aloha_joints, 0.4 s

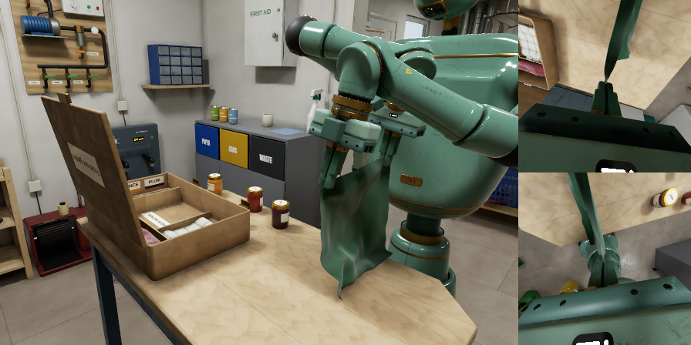R joints 113 5 -103 108 137 -101 130, 334 7 245, 0 -16 -99, -1 -99 16, 2. L joints 73 3 -49 74 99 -132 -79, 559 9 245, 17 -16 -97, 0 99 -16, 2. Torso joints 389. Base. Camera 1045 343 438, -65 -70 -30, -73 68 1
[1.265, 0.056, -0.850, 1.290, 1.735, -2.307, -1.375, 0.02, 1.969, 0.084, -1.791, 1.880, 2.392, -1.761, 2.273, 0.02, 0.389, 0.000, 0.000, 0.000]

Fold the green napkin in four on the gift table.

[1.212, 0.000, -0.845, 1.255, 1.610, -2.191, -1.447, 0.00, 1.946, 0.131, -1.851, 1.949, 2.342, -1.749, 2.281, 0.00, 0.389, 0.000, 0.000, 0.000]
